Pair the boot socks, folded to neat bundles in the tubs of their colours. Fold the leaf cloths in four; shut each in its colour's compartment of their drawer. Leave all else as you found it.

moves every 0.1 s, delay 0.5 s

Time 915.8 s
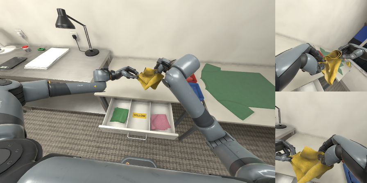C550 R527584358457586527526483595000t519545620i525559625m506554623r486542556e585603266 L498594360589528464461507408000t518457621i524443624m506446623r486457556e392555292 E506550

R502508499502502509500 L500488500510496511500
R501508500501502509500 L501488500510496511500
R501508500501502508500 L502488500510496511500
R500507499501503507500 L503488499509495511500
R500507499501503507500 L503488498509494511500
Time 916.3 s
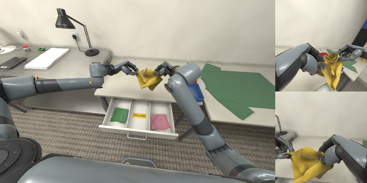C550 R527588358445578530533487594000t519545620i525559625m506554623r486542556e583609258 L497589361583552479465518408000t518457621i524443624m506446623r486457556e388548288 E506550

R499507499501503507500 L503487498510493511500
R498506500501503507500 L504488498510493511500
R497506500501503508500 L505488498509494511500
R498507500501503507500 L506488498509494511500
R498507500501502506500 L506489498508494510500
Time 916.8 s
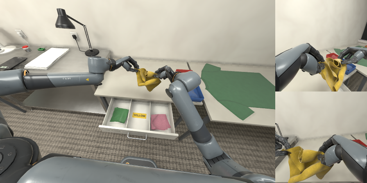C550 R527592357435567535539490592000t519545620i525559625m506554623r486542556e580613250 L497583362571570497469527409000t518457621i524443624m506446623r486457556e387541286 E506550

R497506500501502506500 L506491498507495508500
R497504500500502505500 L505493499506496506500
R498503500500501503500 L503495499504497505500
L501497500502498503500
hold
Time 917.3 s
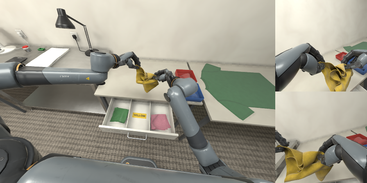C550 R526595358429558540544494589000t519545620i525559625m506554623r486542556e575617244 L499576362555582518473538411000t518457621i524443624m506446623r486457556e388535287 E506550

hold
hold
hold
hold
hold
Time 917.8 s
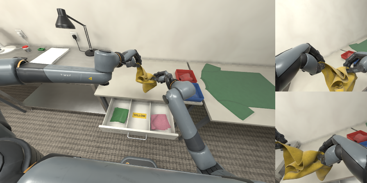C550 R525596358426553541546496588000t519545620i525559625m506554623r486542556e572618241 L500574362546584527475542413000t518457621i524443624m506446623r486457556e391532289 E506550

Rt501518491i499483494m500491495r500500501
Rt500508497i499490496m500496498r500499504 L500500500
Rt498491502i500501499m500506501r500500507
Rt498489503i500501500m500506502r500498509
Rt498481503i501507500m500512502
R501500499t499490502i500503500m500505501
R501500499500501501500t500491501i501507500m500507500 L500499500500499501500
R502500499500501502500t500499500i500501500m500501500 L500499500501498502500
R503501497501503503500t500494500i501506500m500506500 L500498499502498503500
R506502494502505504500t500499500i500501500m500501500 L500496499502497504500
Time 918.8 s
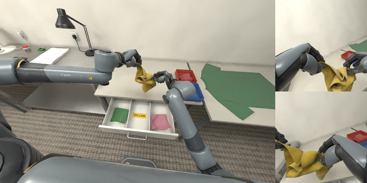C550 R525596358426553541546496589003t518539622i525560624m506558624r487541563e572618241 L500574362546584527475542413000t518457621i524443624m506446623r486457556e391532289 E506550

R509503491502505505500t500494500i501506500m500506500 L500493498502496505500
R512503490502505506500t500498500i500502500m500501500 L500491498503496505500
R513503490502505505500t500493500i501507500m500507500 L500492498503496505500
R513503490501504504500t500499500i500501500m500501500 L499492498502497505500
R510503492501503503500t500494500i501506500m500506500e501501485 L499494499501497503500
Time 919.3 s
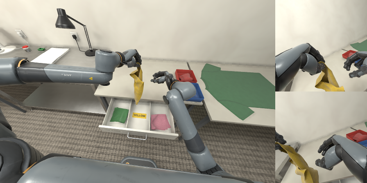C550 R526596357426551543549497587023t517527624i525567625m506567625r487540566e571619239 L500573362543585530476543413000t518457621i524443624m506446623r486457556e391532290 E506550

R507502494501502503500t500495500m500505500 L499495500501498502500
Ri500505500 L500497499
R501500499i500502500
hold
hold
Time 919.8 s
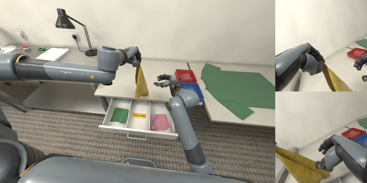C550 R532598353426543551556499583037t517520624i526574625m506574625r487540566e567620229 L499569361533587536478544413000t518457621i524443624m506446623r486457556e393529291 E506550

R500500500500501500500
hold
hold
hold
hold
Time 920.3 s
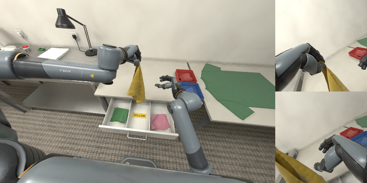C550 R534598351426540553558500582046t517516624i526578625m506578625r487540566e568620226 L499568361531587537478545413000t518457621i524443624m506446623r486457556e394528291 E506550

hold
hold
hold
hold
hold
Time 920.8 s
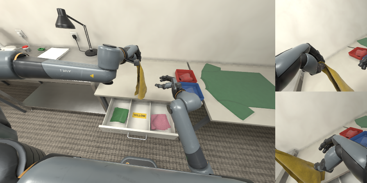C550 R534598351426540554559500581046t517515624i526578625m506579625r487540566e567620226 L499568361531587537478545413000t518457621i524443624m506446623r486457556e394528291 E506550

hold
hold
hold
hold
hold
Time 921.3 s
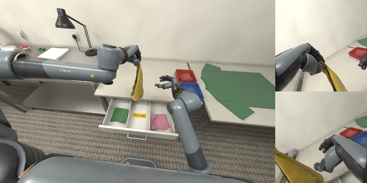C550 R534598351426540554559500581046t517515624i526578625m506579625r487540566e567620226 L499568361531587537478545413000t518457621i524443624m506446623r486457556e394528291 E506550

hold
hold
hold
hold
hold
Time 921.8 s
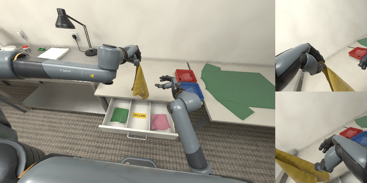C550 R534598351426540554559500581046t517515624i526578625m506579625r487540566e567620226 L499568361531587537478545413000t518457621i524443624m506446623r486457556e394528291 E506550

hold
hold
hold
hold
hold
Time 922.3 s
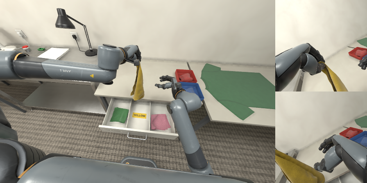C550 R534598351426540554559500581046t517515624i526578625m506579625r487540566e567620226 L499568361531587537478545413000t518457621i524443624m506446623r486457556e394528291 E506550

hold
hold
hold
hold
hold
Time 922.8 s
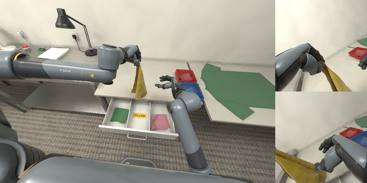C550 R534598351426540554559500581046t517515624i526578625m506579625r487540566e567620226 L499568361531587537478545413000t518457621i524443624m506446623r486457556e394528291 E506550

hold
hold
hold
hold
hold
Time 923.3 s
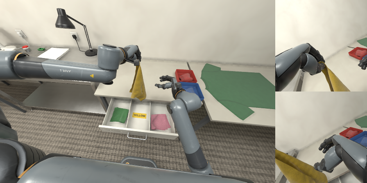C550 R534598351426540554559500581046t517515624i526578625m506579625r487540566e567620226 L499568361531587537478545413000t518457621i524443624m506446623r486457556e394528291 E506550

hold
hold
hold
hold
hold
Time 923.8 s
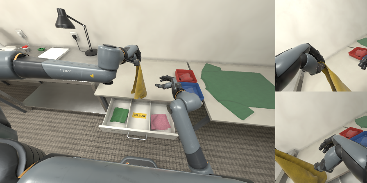C550 R534598351426540554559500581046t517515624i526578625m506579625r487540566e567620226 L499568361531587537478545413000t518457621i524443624m506446623r486457556e394528291 E506550

hold
hold
hold
hold
hold
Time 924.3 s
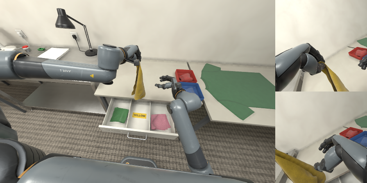C550 R534598351426540554559500581046t517515624i526578625m506579625r487540566e567620226 L499568361531587537478545413000t518457621i524443624m506446623r486457556e394528291 E506550

hold
hold
hold
hold
hold
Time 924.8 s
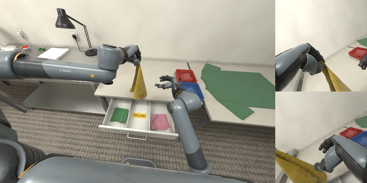C550 R534598351426540554559500581046t517515624i526578625m506579625r487540566e567620226 L499568361531587537478545413000t518457621i524443624m506446623r486457556e394528291 E506550

hold
hold
hold
hold
hold
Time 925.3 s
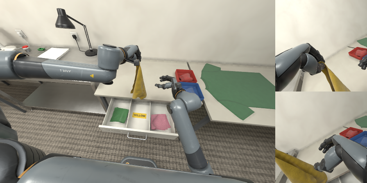C550 R534598351426540554559500581046t517515624i526578625m506579625r487540566e567620226 L499568361531587537478545413000t518457621i524443624m506446623r486457556e394528291 E506550

hold
hold
hold
hold
hold
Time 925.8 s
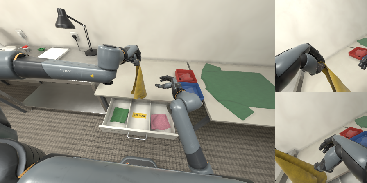C550 R534598351426540554559500581046t517515624i526578625m506579625r487540566e567620226 L499568361531587537478545413000t518457621i524443624m506446623r486457556e394528291 E506550

hold
hold
hold
hold
hold
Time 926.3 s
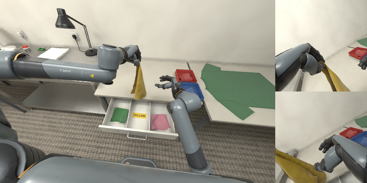C550 R534598351426540554559500581046t517515624i526578625m506579625r487540566e567620226 L499568361531587537478545413000t518457621i524443624m506446623r486457556e394528291 E506550

hold
hold
hold
hold
hold
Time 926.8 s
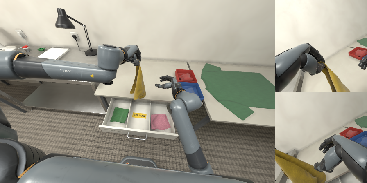C550 R534598351426540554559500581046t517515624i526578625m506579625r487540566e567620226 L499568361531587537478545413000t518457621i524443624m506446623r486457556e394528291 E506550

hold
hold
hold
hold
hold
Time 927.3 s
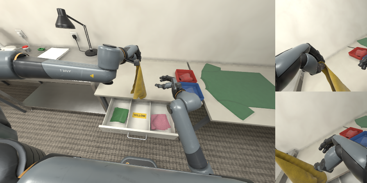C550 R534598351426540554559500581046t517515624i526578625m506579625r487540566e567620226 L499568361531587537478545413000t518457621i524443624m506446623r486457556e394528291 E506550

R500501498500501500500e502499497 L500499500500497501500
R500502496500502500500e502499494 L500498501500493501500
R499503493500504500500e498500491 L501497500500489501500
R499504492500505500500e495501488 L500497499499487502500
R499505492501505501500e493500487 L500497499499487502500
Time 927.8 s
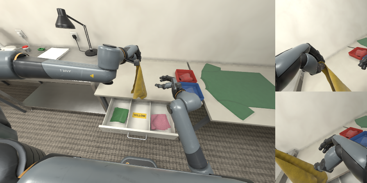C550 R534598351426540554559500581046t517515624i526578625m506579625r487540566e567620226 L499568361531587537478545413000t518457621i524443624m506446623r486457556e394528291 E506550

R498505492501505501500i500499500m500499500e492500487 L500497500500486502500e517493513
R499506492500506500500e492500487 L500497501500486502500
R499505492500506500500e492499488 L501497501499486502500
R499506492501505501500e492499488 L501496501499486502500
R498506493501505501500t500501500e492499488 L501496501499486502500
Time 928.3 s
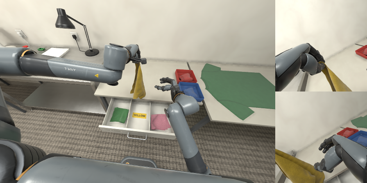C550 R534600348429540558564500577046t517515624i526578625m506579625r487540566e566620222 L499567361523588541492544410000t518457621i524443624m506446623r486457556e397527295 E506550

R499506493500505500500e491499489 L501497501499486502500
R498506493500505500500e491498488 L500497501499486502500
R499506493501506501500e491498489 L500497501499486502500
R499507493501506501500m500499500e491498489 L500497501499486502500
R498507493500505501500e491498489 L501497500499487503500
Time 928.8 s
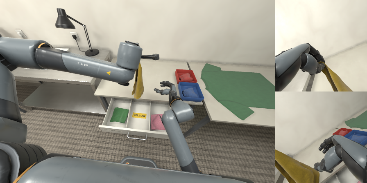C550 R533603344435539566571499570046t517515624i526577625m506578625r487540566e562620215 L498565362509589544514543411000t518457621i524443624m506446623r486457556e407524302 E506550

R498506493500505500500e490497490 L501497501499487502500t501489496
R498507493500506500500e489497490 L501497501499486501500e522492505
R497508494501506500500t500501500i500499500e487497490 L500497501498486501500e523486502
R496508494501506501500e487497490 L500496501498486501500i499508497m500506497e523484500
R494507494501507501500e487496492 L500496501498486501500e523484499
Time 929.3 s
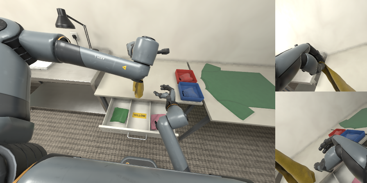C550 R533606341443538572578499562045t517516624i526577625m506577625r487540566e557619209 L498564362495590543536542416000t518456621i524443624m506446623r486457556e419522307 E506550

R494508494501507500500e488496493 L501496502498486501500e523485499
R493509494500506500500e490497494 L500497502498487501500e522486498
R492509494500506501500e492498495 L500497502498487501500e522487497
R491508495501507501500e494498497 L500497502498486500500e522487496
R491509495501507500500e496499499 L500497502498486500500e523488496
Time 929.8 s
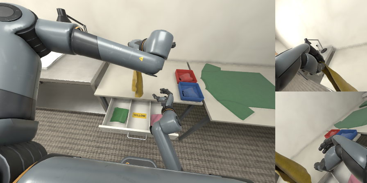C550 R532610337451537579585500553043t517517624i526577625m506577625r487540566e551617203 L498562362482591537555540427000t518456621i524443624m506446623r486457556e430517310 E506550

R490509495501506500500t500501500m500499500e498500500 L501496502498486500500e523490495
R490510496500506500500e499501502 L500496502498487501500e522492495
R490509496500506501500e500501504 L500496502498487501500e522492495
R490508497501506501500e501502505 L500497501498488500500e522492494
R492508497501505500500e503503506 L500497501499489500500e520493493
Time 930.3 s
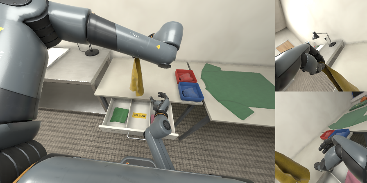C550 R528614334461536585591500542043t517517624i526577625m506577625r487540566e546616200 L497561363473592528572538442000t518456621i524443624m506446623r486457556e443510308 E506550

R493506498500504500500e504503506 L500498501499492501500e517495494
R495504498500503500500e504502506 L501498501499494500500
hold
R499501500
hold
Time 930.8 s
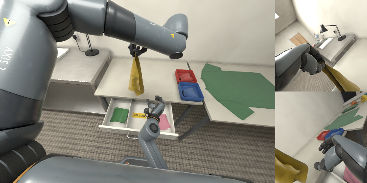C550 R523619332471535589595500531042t517518624i526577625m506576625r487540566e545616201 L497559364467593517584537460000t517456621i524443624m506446623r486457556e455505305 E506550

hold
hold
hold
hold
hold
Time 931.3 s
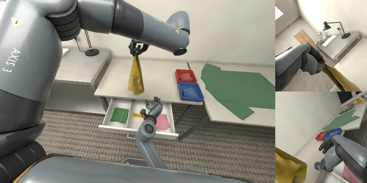C550 R521621332474534590596500527042t517518624i526577625m506576625r487540566e547617204 L498558364466593514586537466000t517456621i524443624m506446623r486457556e460504304 E506550

hold
hold
hold
hold
hold
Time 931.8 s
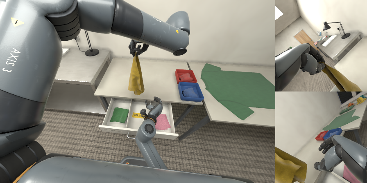C550 R521621332474534590596500528042t517518624i526577625m506576625r487540566e547617204 L497558364466593514586537465000t517456621i524443624m506446623r486457556e460504304 E506550

hold
hold
hold
hold
hold
hold
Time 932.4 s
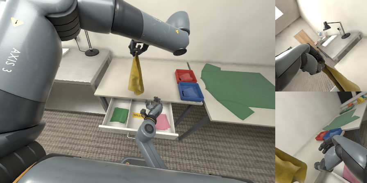C550 R521621332474534590596500528042t517518624i526577625m506576625r487540566e547617204 L497558364466593514586537465000t517456621i524443624m506446623r486457556e460504304 E506550

R502498500500498500500e507501501 L500500499500503501500e501493496
R503496500500496500500e514502502 L500499499500506501500e499488492
R505495501499495499500e517502502 L500498498500510501500e496484490
R506494501499493499500e518501502 L500498497500512500500e494481488
R506493502499492499500e520501502 L500497498500513500500e493481487
R506493502499493499500e520500503 L500497498500513501500
R506494502498493500500e517500502 L500498498499513501500
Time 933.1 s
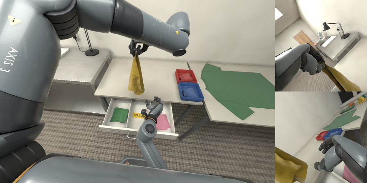C550 R522620332472535590596500529042t517518624i526577625m506576625r487540566e548617204 L497559364466593515585537463000t517456621i524443624m506446623r486457556e460503303 E506550

R506494502499492500500 L500498499499513500500
R505494502499492499500 L499498499500514500500
R504494502499493499500 L499497498500514501500
R504494502499493499500 L500497497500513501500e486492493
R505494502499493499500 L501498498500513500500
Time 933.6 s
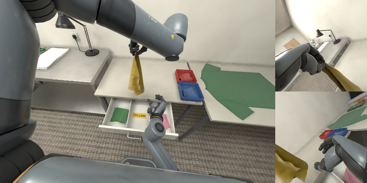C550 R524617333462537585591499541042t517518624i526577625m506576625r487540566e558618205 L498557363468592522574539445000t517456621i524443624m506446623r486457556e456494298 E506550

R504496503499493500500 L501498498500513500500e480499498
R503496503499493500500 L499497499500513501500
R502496504499492499500 L499498499500513501500
R501496503499492499500i500499500 L499498499499513500500
R502496503500492500500 L500498498499513500500
